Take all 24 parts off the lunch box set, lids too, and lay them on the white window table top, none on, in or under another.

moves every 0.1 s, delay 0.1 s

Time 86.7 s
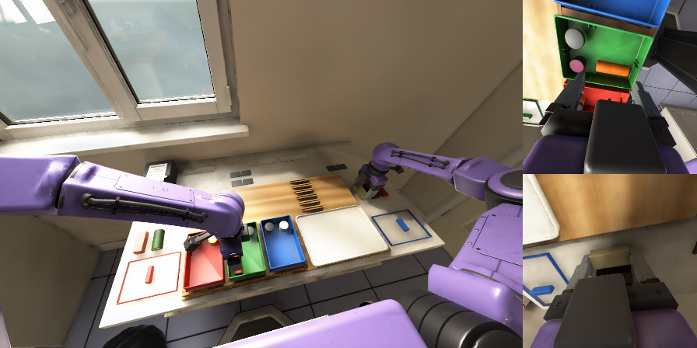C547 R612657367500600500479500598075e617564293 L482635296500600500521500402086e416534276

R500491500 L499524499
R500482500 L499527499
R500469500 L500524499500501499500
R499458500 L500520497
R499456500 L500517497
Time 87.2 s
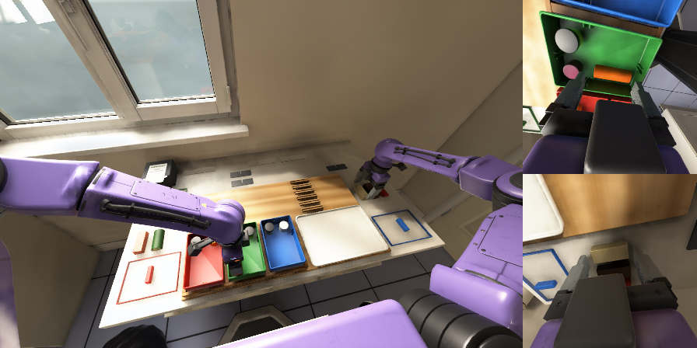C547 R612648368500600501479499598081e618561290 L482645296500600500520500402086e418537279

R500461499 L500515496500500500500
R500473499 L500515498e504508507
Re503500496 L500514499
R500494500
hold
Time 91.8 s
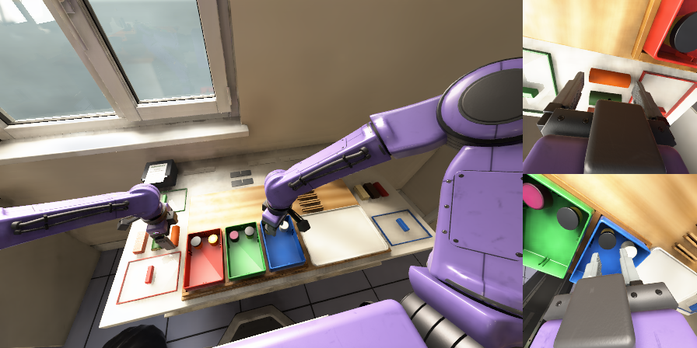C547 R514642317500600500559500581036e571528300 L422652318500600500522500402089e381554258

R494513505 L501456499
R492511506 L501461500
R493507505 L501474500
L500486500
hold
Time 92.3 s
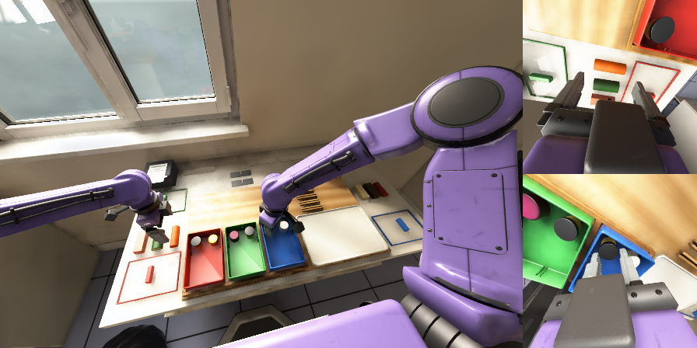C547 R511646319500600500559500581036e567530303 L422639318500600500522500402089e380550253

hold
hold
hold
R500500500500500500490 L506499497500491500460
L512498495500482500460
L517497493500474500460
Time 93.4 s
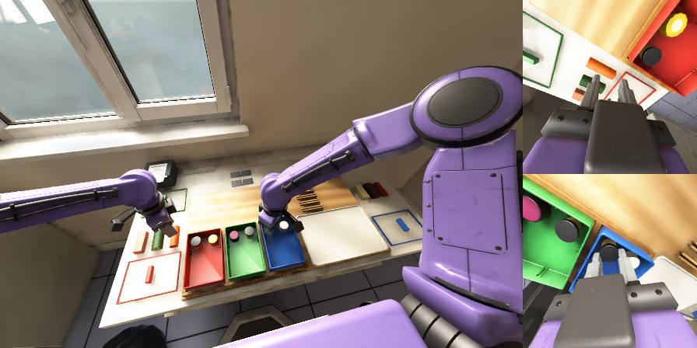C547 R511645319500600500559500581031e568529302 L428638315500600500561500421036e385544255

R503463500 L512497494500467500500
R509459502e528488482 L512498494500467500500
R525464506499502500500 L512498495500467500500
R543473511499504500500 L512498495500467500500e513486504
R563485515499507500500 L512497496500467500500
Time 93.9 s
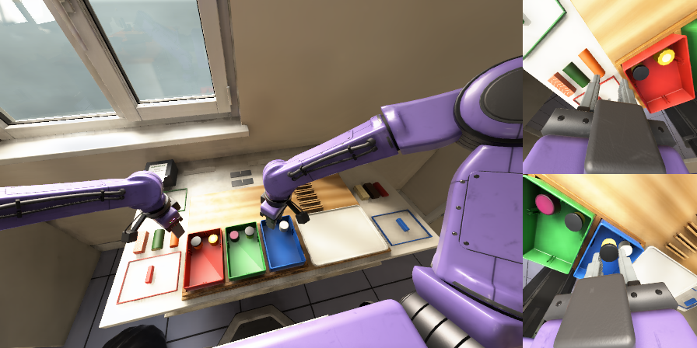C547 R515631320500600500560500580031e580525296 L433637313500600500589500454036e390537257

R578494519500509500500e564509473 L512497495500467500500
R586501520500511499500e565514469 L512498495500467500500
R590505521500513499500e563519467 L512498495500467500500
R591507520500515499500e557521465 L512498495500467500500
R590507520500516499500e550521464 L511498496500468500500
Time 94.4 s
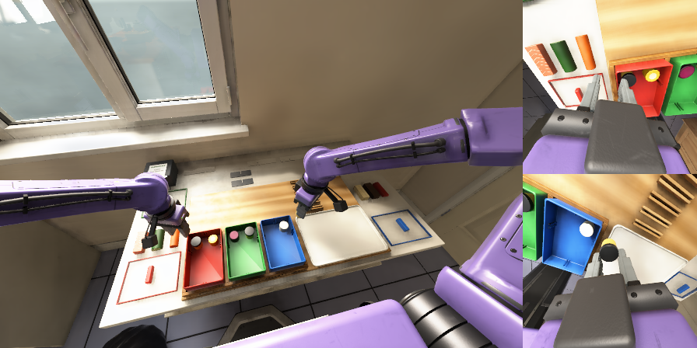C547 R544629328499600500569501572031e604530284 L438636311500600500600500495036e396532258

R583507518500516499500e540519467 L510498496500470499500
R575507516499514499500e518503475 L509498496500473499500
R570506515499514499500e491480484 L509498496500475500500
R574505518500515498500e476469491 L509498495500474500500
R582504520500517498500e472471498 L511498495500471500500
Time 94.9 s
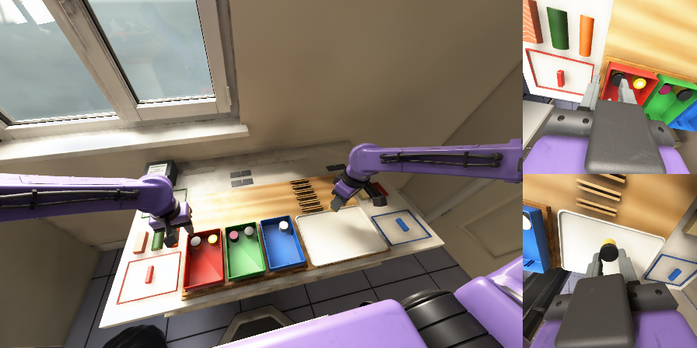C547 R573632334499600499582502557031e610530275 L441636310500600500595500533036e402527259

R588504522501517499500e476480504 L512498494500469500500
R592505522501517499500e480490512 L515497494500468500500
R593505523501517499500e488500518 L517497494500467500500
R593505523501516498500e501512518 L518497493500469500500
R592507523501515498500 L519497492500474500500
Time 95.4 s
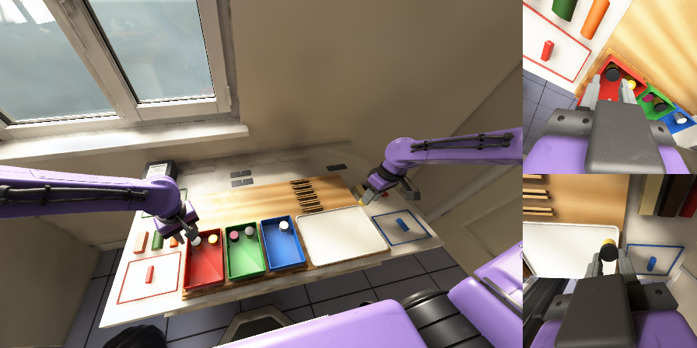C547 R606634342499600499593501538031e604527278 L447635307500600500574500568036e412521259

R590512522501514499500 L519497491500481500500
R585520520501512499500 L515499493500488500500
R576528517500510499500 L510502496
R557536512 L504504499
R537540507 L501504500
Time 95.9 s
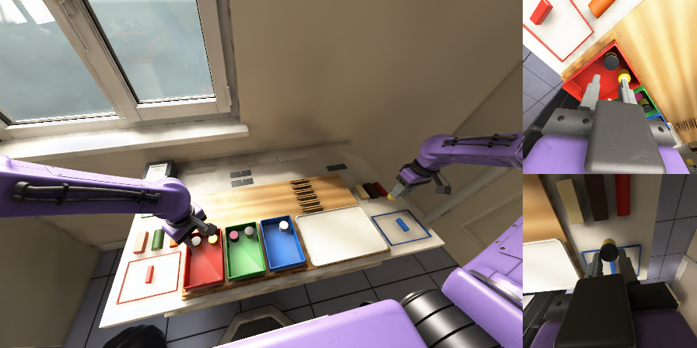C547 R637640351499600500597501522031e612542286 L452634305499600500557500582036e418518259

R519537503 L499503500
R509530501
R503519500
hold
hold
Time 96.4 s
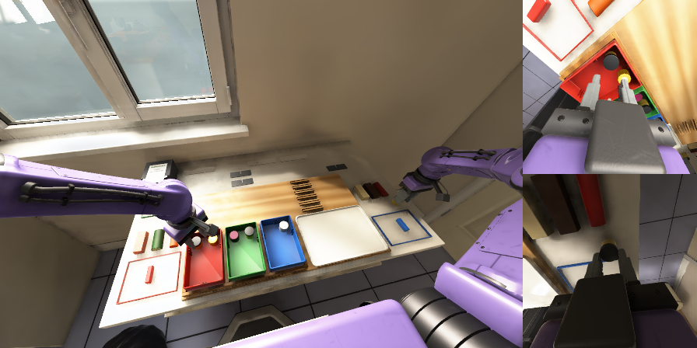C547 R645652352500600500598500520031e615551289 L452635305500600500557500582036e419518260

hold
hold
R500500500500500500515 L500509500500498500500
R500499500500500500514 L500517500500496500500
R500493500 L500523500500495500500
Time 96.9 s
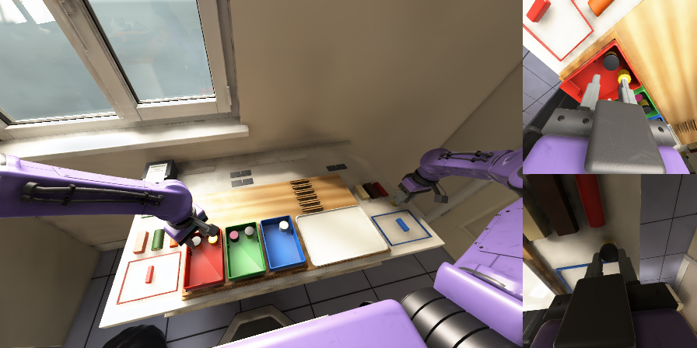C547 R645652352500600500598500520031e615551289 L452637305500600500556500583036e420519261

R500486500 L499522500500495500500
R500475500 L497519501
R500468499e500485490 L495516502
R500466499 L492513504
R500470499 L491511505
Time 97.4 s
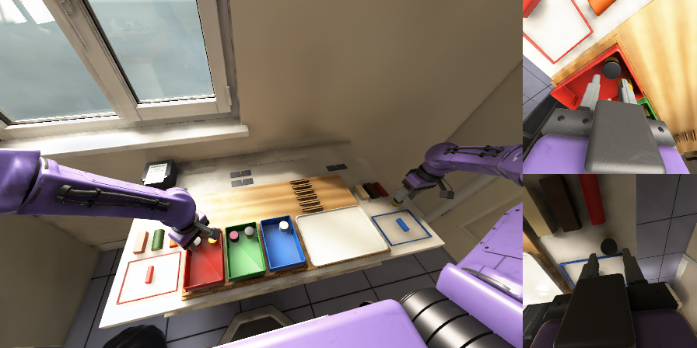C547 R645644352500600500598500520045e614546286 L451644306500600500552500585036e422521266

R500480500 L493507505
L496504503
L498502501
Le495502500
hold
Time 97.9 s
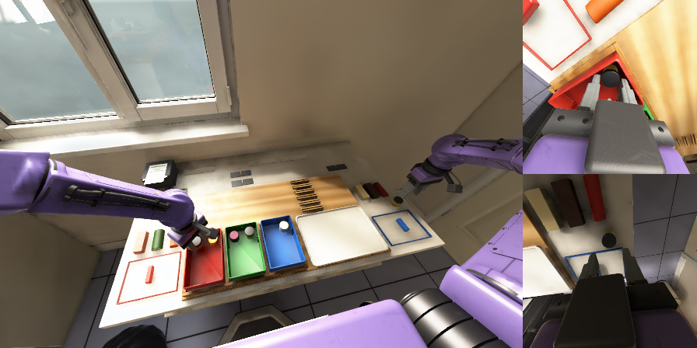C547 R645639352500600500598500520045e614544285 L450646307500600500553500585036e422523267

hold
hold
hold
R489499497500501500491 L500500500500500500490
R477499494500502500500
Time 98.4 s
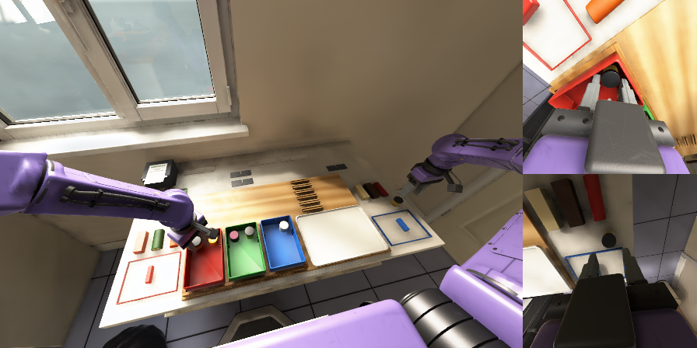C547 R645639352500600500598500520041e614544285 L450646307500600500553500585032e421523267

R457498489500504500500
R440497485500505500500 L499499500
R425497480500508500500 L499495500
R417496478500509500500 L500489500
R412497476500511501500e460461496 L500481500
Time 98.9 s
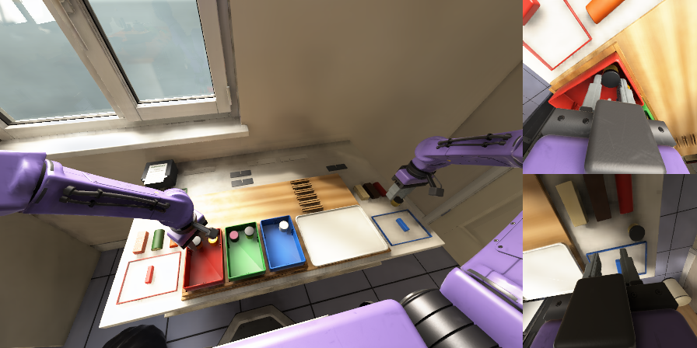C547 R620638346501600500599499512036e605531283 L450645307500600500552500585031e420523266

R410497476500512501500e456465498 L500473500
R409497476500514501500e453468499 L498465500
R409497475499514501500 L494460502
R409496475499515501500 L480465506500503500500
R409497475499515501500 L464474512500508500500
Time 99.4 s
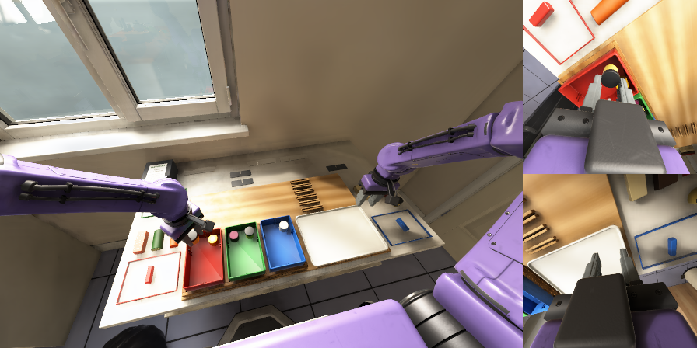C547 R586637337501600500600499494036e586519283 L447632308500600500554500584031e416518258

R409497476500515501500 L444488519500517500500e454515485
R408498476500516501500 L429499525499526500500e445527489
R408497476500516501500 L418507528499534500500e441537491
R408497476499516501500 L413512529500539500500e444543492
R408497476499515501500 L411516529500542501500e449546493
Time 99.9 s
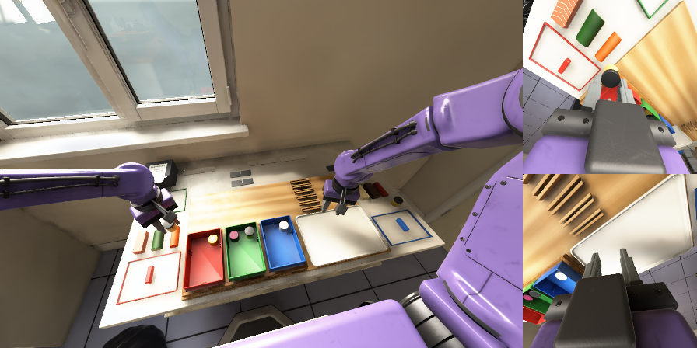C547 R556636329501600501597499475036e563512281 L423631316501600500577500563031e397528253

R408497475499514501500 L412520528501541501500e456548497
R408498476500514501500 L418527526500536501500e466546502
R408498476500513501500 L428534523500529501500e475543507
R408498476500512501500e456505486 L447540517500519501500
R408497475499511502500e467507493 L466542511
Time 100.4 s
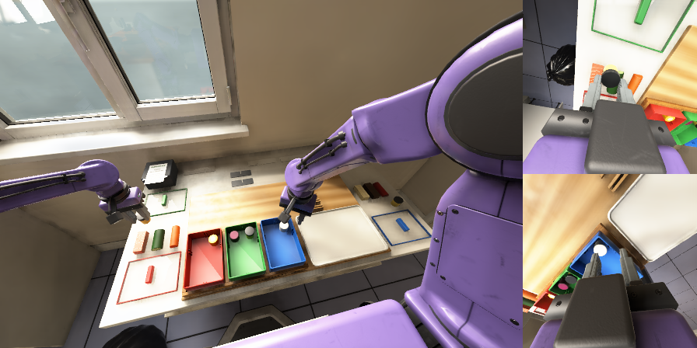C547 R522635321502600501591499458036e542512275 L394641326501600499597499524031e384545254

R412497476499510502500e477509501 L483537506
R418497477499508502500e482510507 L494530503
R432497482499506502500e486510509 L499519501
R447498486e490509510
R466500491500502501500e495507510
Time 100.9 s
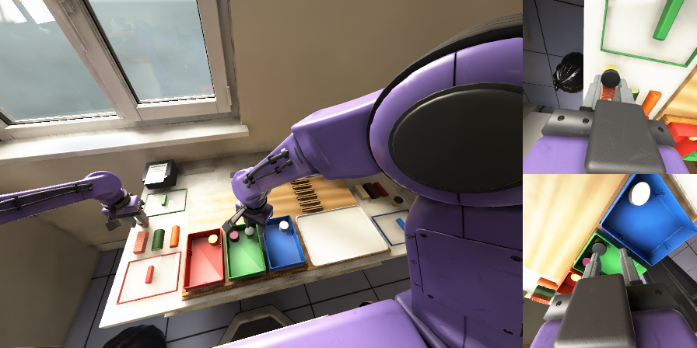C547 R492634313501600500586499449036e534516276 L390652327500600499598500520031e383551258

R481502495e500505511
R492504498e502504510
Re504503509 L501500500
R499503500
hold
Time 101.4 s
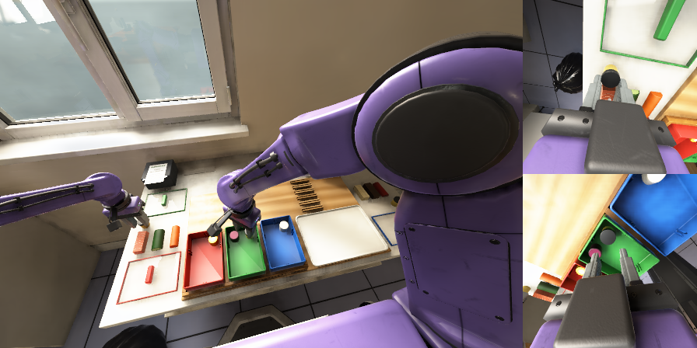C547 R489635312500600500586500448036e534517279 L390652327500600500598500520031e383551258

L500500500
hold
hold
R500509499e499504507 L500500500500500500514
R500517499500499500500e497509513 L500499500
R500523498e495511515 L500493500
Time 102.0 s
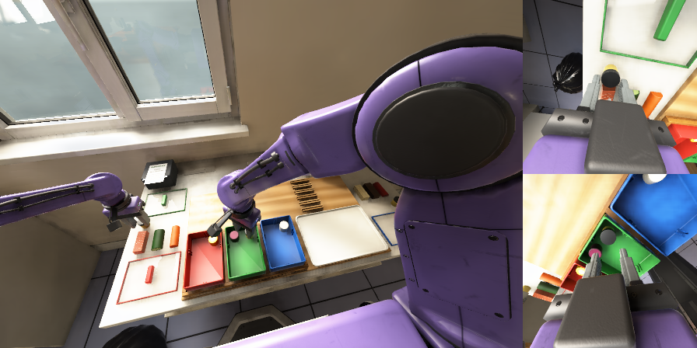C547 R489636312500600500586500448036e533518281 L390652327500600500598500520045e383551258

R500522499e493511513 L501486500
R501519501500499500500e493510510 L501476500
R503516504 L500468499
R505513507 L500466499
R506511509 L500470499
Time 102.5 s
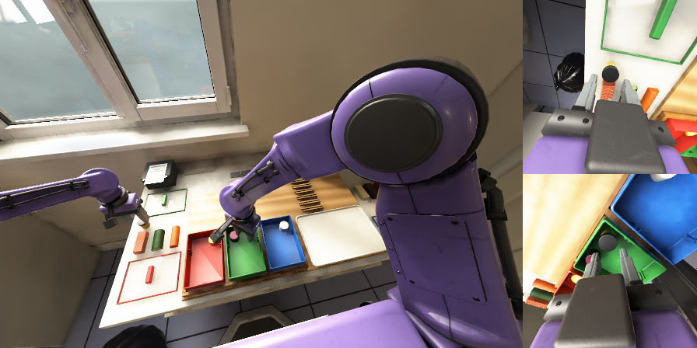C547 R489644312500600500586500449036e531522286 L390645327500600500598500520045e383547255

R505507507 L500480500
hold
R501502502
hold
hold
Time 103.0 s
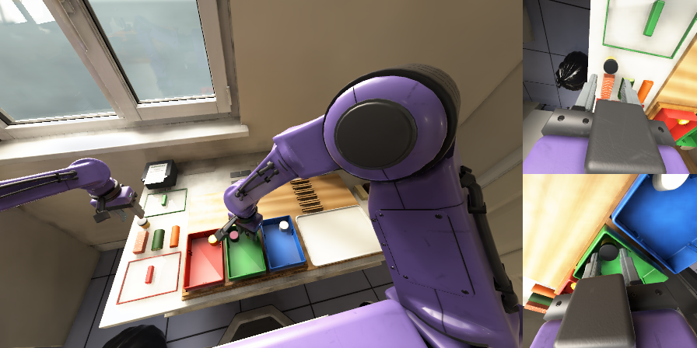C547 R490646314500600500586500450036e531523287 L390639327500600500598500520045e383545253

hold
R500500500500500500489 L510499497500502500489
L520498493500504500500
L531497490500508500500
R501499500 L538497488500510500500e503492497
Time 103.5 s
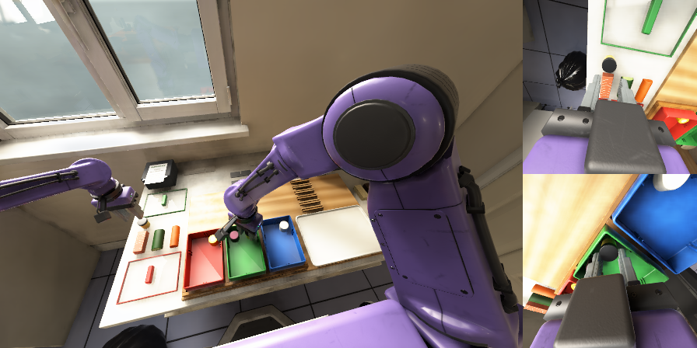C547 R490647314500600500586500450031e531524287 L394639326500600500599500517034e384544253

R501495500 L541497487500512500500e503493498
R500489500 L543496487500514500500
R500481500 L543496487500515500500
R500474500 L543496486500516500500
R502465500 L543496486500517500500
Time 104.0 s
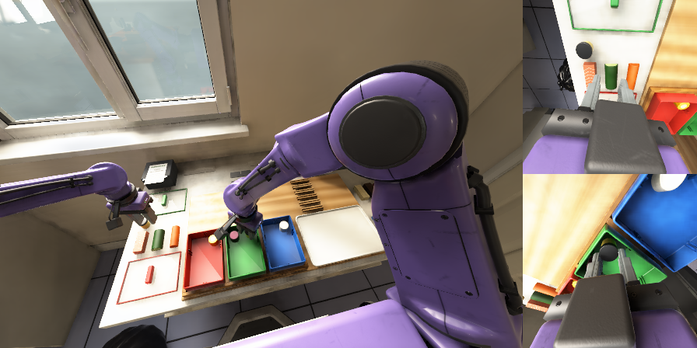C547 R490643314500600500586500450031e533521285 L408638321500600500600500501034e386540253

R507460501 L543496486500518500500e506494504
R520463505500499500500 L543497486500518499500
R537471509500497500500 L544497486500518499500
R557483514500495500500 L544497487500518499500
R573492518500492500500e556490502 L544496487500518500500
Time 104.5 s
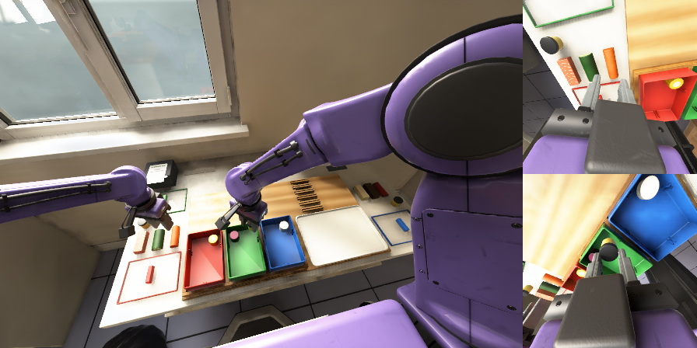C547 R497630316500600500587500451031e545514281 L425637316500600500598500478034e389538255

R583499520499490500500e561495504 L544496487500517500500
R587503520499488499500e563499504 L543496486500517500500
R588505520500487499500e563503502 L543497486500516500500
R588506520500486499500 L543497486500515499500
R589506520500485499500 L543497486500514499500
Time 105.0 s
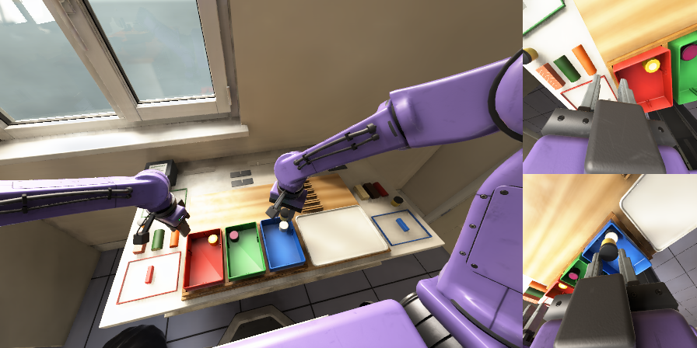C547 R530630325499600500594501465031e569513282 L442635311500600500590501455034e394535259

R590507521500484499500 L543496487500512499500e518495515
R590507520500484499500 L540496488500509500500e518495514
R590507521500483499500 L535497489499506500500
R589506521500483498500e558523486 L524500492
R590506521500483498500 L513503495
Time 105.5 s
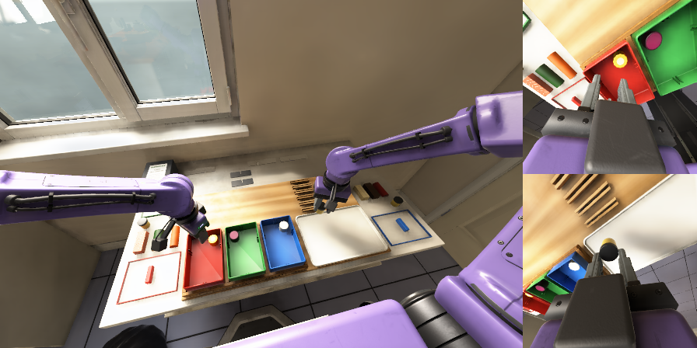C547 R560632332498600500599501483031e593519279 L456634307500600500584500446034e401533264

R590506521500484498500 L505505498
R590507521500484499500e536522490
R590507521500485499500e520515497 L500503500
R590507521500486499500e508510505
R590509521501487498500e501509513
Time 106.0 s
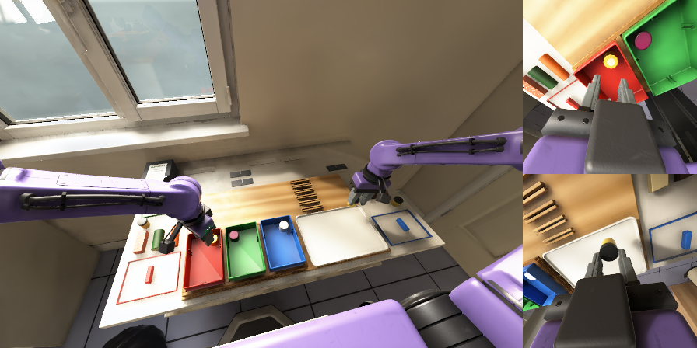C547 R593634340498600499600502504031e606528276 L458635306500600500583500445034e402533266

R589511521501488498500e508517516
R584518520501489498500
R575526518501491499500
R557534513
R538538508
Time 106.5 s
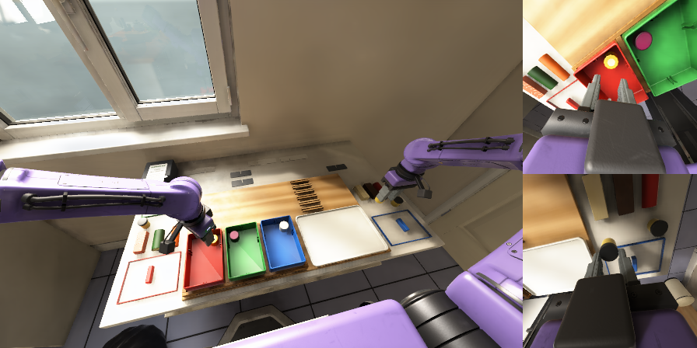C547 R626642348499600499598501519031e612538281 L458635306500600500583500445034e402533266

R520535505
R509528502
R503518502
hold
hold
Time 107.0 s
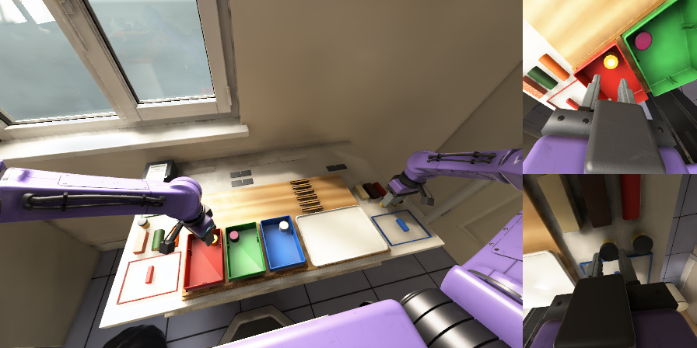C547 R631652349500600500598500520031e615545285 L458635306500600500583500445034e402533266

hold
hold
R500500500500500500514 L501506499500491500500
R500499499 L502512498500482500500
R500493499 L503520498500480500500
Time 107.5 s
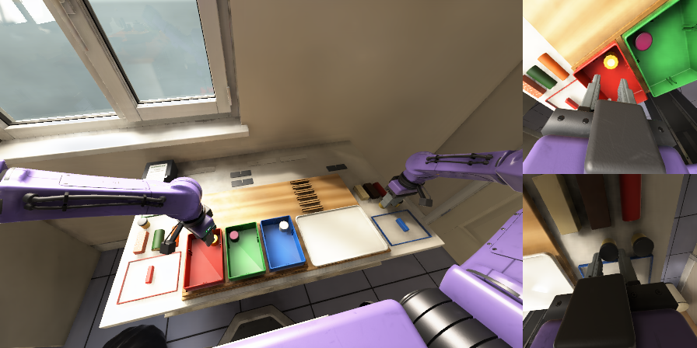C547 R631653349500600500598500520045e615546285 L458637306500600499587500450034e403533266

R500486500 L502525498501483500500
R500475500 L501526499e509507513
R500468500 L500523500
R500466500 L501519502
R500470499 L502516505
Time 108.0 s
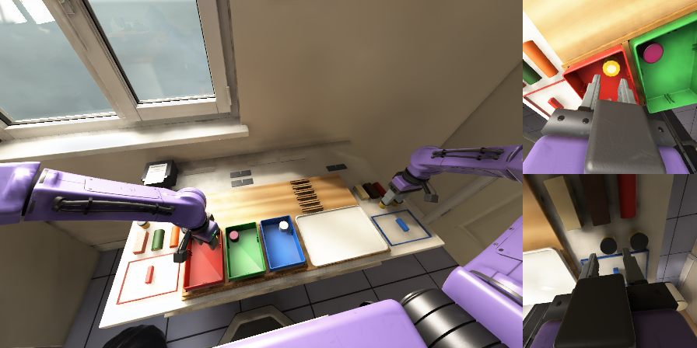C547 R631644349500600500598500520045e614541283 L459645306500600500593500464034e407534271

R500480499 L503513508
R500489500 L504511510
L503507508
hold
hold
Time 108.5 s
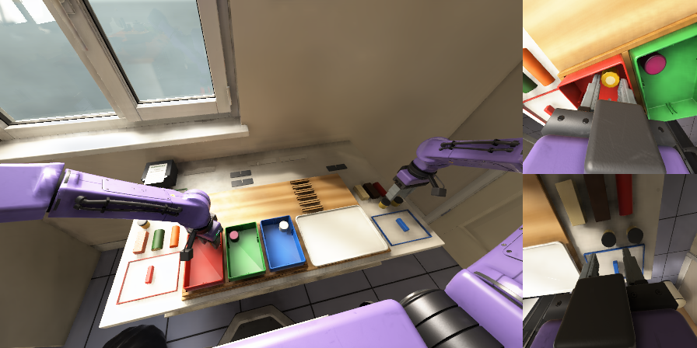C547 R631639349500600500598500520045e613538281 L460649308500600500593500464034e409537274

hold
hold
R490500497500501500489e499497497 L500500500500500500490
R478499494500503500500e493489497
R458498489500506500500e478476501
R442496484500509500500e467467503
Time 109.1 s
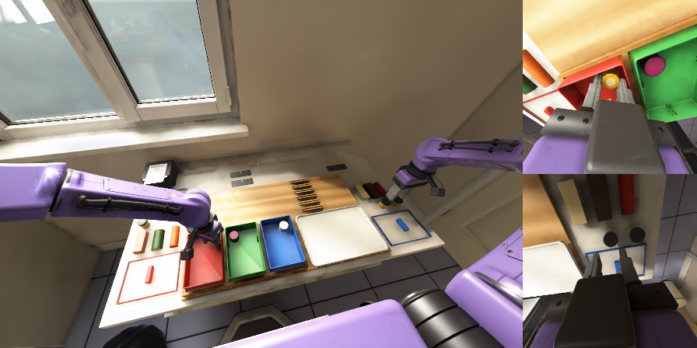C547 R627639348500600500598500519034e611535281 L460649309500600500593500464030e409537274

R428495480500512500500 L499496500
R420495477500515500500 L499490500
R415496476500517501500 L500481500
R413496475500519501500 L500474499
R413496474499521501500 L499465500
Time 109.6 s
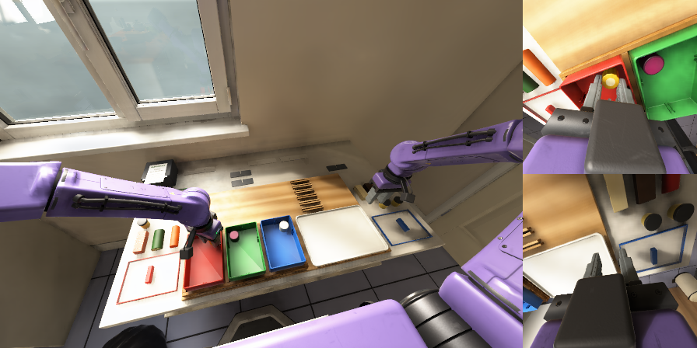C547 R600637341500600501600500502034e593521282 L460646309500600500593500464029e409534272

R412496474499522501500 L495461502e487487479
R412496474499522501500 L483465507499498500500e480492478
R411496475500522501500 L468474512499495500500e475498478
R411496475500522500500 L448487520499488500500e471505479
R411496475500521500500 L433497526500482500500e469510480
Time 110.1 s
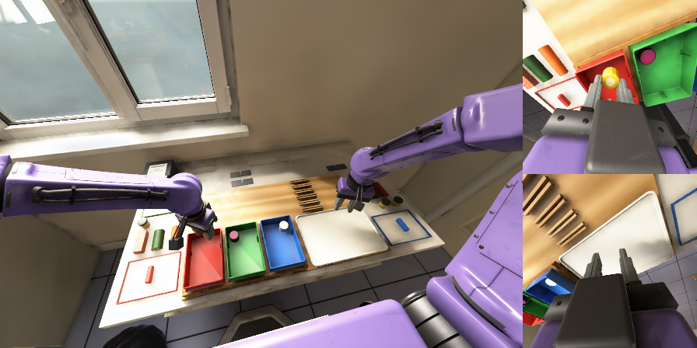C547 R567636332500600501597500474034e569513281 L455634311500600500594500466029e401532264

R411496475499520501500e447493489 L423506529500476500500e471513483
R412497475499518501500e452496487 L418511531500472501500e474515487
R416497476499516502500e456498487 L416516532500470501500e478518492
R422497477500513501500e457500486 L418520532500470501500e481521498
R435497481500509501500e465501488 L424527529501474501500
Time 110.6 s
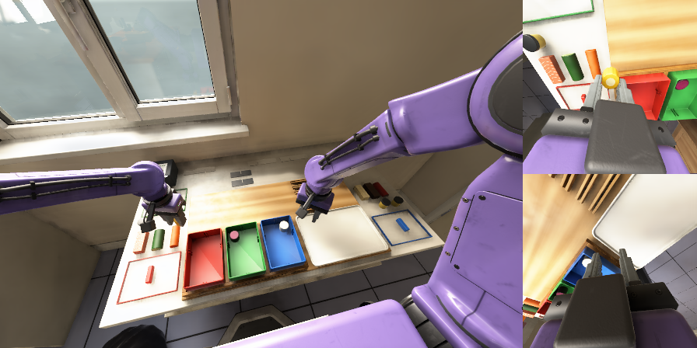C547 R532634322501600500586499449034e549511276 L423637323501600499600499502029e391538259

R450498485500506501500e474502491 L434533525501480501500
R468500491e485502496 L452539517501487501500
R483502496e492503500 L471541511
R493504499e497503503 L486537506
R498504500e499502504 L495530503
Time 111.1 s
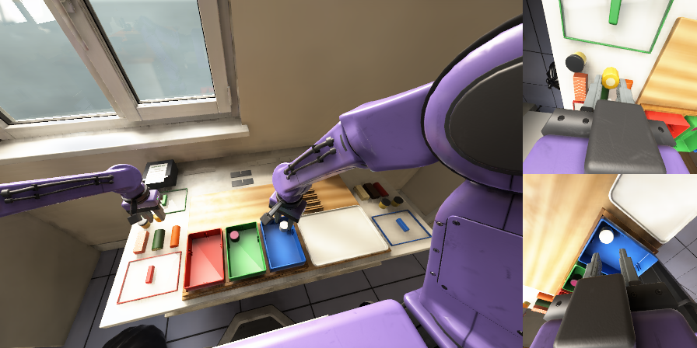C547 R520635318501600501583500445034e542512274 L405651330500600500598500520029e388548263

R499503500e500502503 L498519501
Re500501502
L500504500
hold
hold
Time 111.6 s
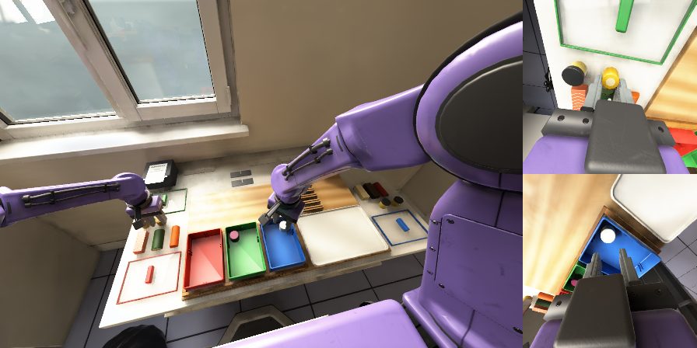C547 R519635319500600500584500445034e542512275 L404656330500600500598500520029e388550265

hold
R500508499 L500500500500500500515
R499516499500501500500 L500498499500500500514
R499525499 L500492499
R499528500 L500483500
R500525500500501500500 L500471500
